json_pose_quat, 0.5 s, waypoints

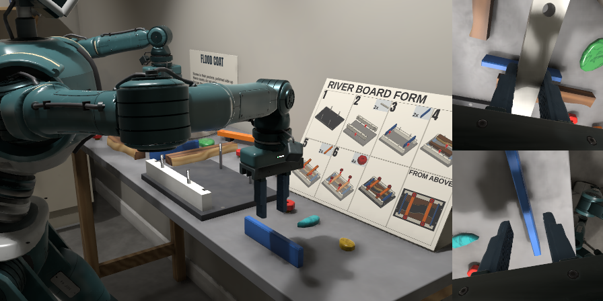R 463 -255 88, 0 0 -100, -93 -36 0, 37. L 321 438 155, -1 0 -100, 93 37 0, 25. Base. Camera 222 -1056 456, 18 94 -29, 98 -20 -2
{"right": {"position": [0.463, -0.255, 0.088], "rotation": [0.001, -0.825, 0.566, 0.000], "gripper": 0.037}, "left": {"position": [0.321, 0.438, 0.155], "rotation": [0.004, -0.563, -0.826, 0.000], "gripper": 0.025}, "base": [0.000, 0.000, 0.000]}

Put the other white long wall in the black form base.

{"left": {"position": [0.407, 0.268, 0.154], "rotation": [0.002, -0.564, -0.826, 0.001], "gripper": 0.000}}
